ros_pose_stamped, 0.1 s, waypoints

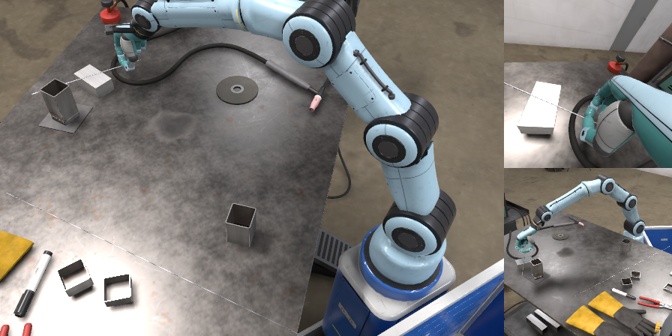R 1012 398 891, 0 23 -97, 100 -1 0, 0, tips 21 49 128, 23 63 129, 8 53 77, -12 50 68, -26 49 62. Camera -90 616 1723, 56 -32 -76, -49 -87 0
pose: {position: {x: 1.0121, y: 0.3976, z: 0.8909}, orientation: {x: -0.707, y: -0.698, z: -0.082, w: 0.083}}
gripper: {position: 0.0000}
thumb: {thumb_x: 0.0209, thumb_y: 0.0491, thumb_z: 0.1277}
index: {index_x: 0.0227, index_y: 0.0627, index_z: 0.1295}
middle: {middle_x: 0.0079, middle_y: 0.0528, middle_z: 0.0768}
ring: {ring_x: -0.0119, ring_y: 0.0500, ring_z: 0.0682}
little: {little_x: -0.0257, little_y: 0.0487, little_z: 0.0621}

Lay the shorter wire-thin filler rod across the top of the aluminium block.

pose: {position: {x: 1.0122, y: 0.3976, z: 0.8912}, orientation: {x: -0.707, y: -0.698, z: -0.082, w: 0.083}}
thumb: {thumb_x: 0.0207, thumb_y: 0.0512, thumb_z: 0.1256}
index: {index_x: 0.0234, index_y: 0.0589, index_z: 0.1274}
middle: {middle_x: 0.0079, middle_y: 0.0528, middle_z: 0.0767}
ring: {ring_x: -0.0120, ring_y: 0.0502, ring_z: 0.0678}
little: {little_x: -0.0250, little_y: 0.0485, little_z: 0.0623}
